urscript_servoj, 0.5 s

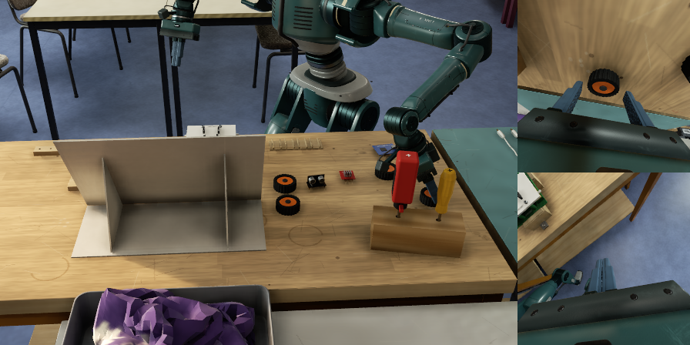R joints 81 70 -78 135 -105 74 -143, 397 -209 148, 36 21 -91, 49 -87 0, 0. L joints 79 100 -101 99 -108 91 -34, 212 619 36, -38 27 -88, -59 -81 0, 74. Torso joints 406. Base. Camera 1297 1283 844, -54 -65 -54, -77 64 0
servoj([1.4085, 1.2172, -1.3673, 2.3492, -1.8266, 1.2939, -2.5038]) # right
rq_move(255) # right
servoj([1.3763, 1.7495, -1.7687, 1.7305, -1.8843, 1.5848, -0.5921]) # left
rq_move(83) # left
set_torso([0.406])
set_base([0.000, 0.000, 0.0000])

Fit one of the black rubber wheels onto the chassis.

rq_move(244) # right
servoj([1.3478, 1.7186, -1.7996, 1.6970, -1.8840, 1.5241, -0.5810]) # left
set_base([0.000, 0.000, -0.0001])
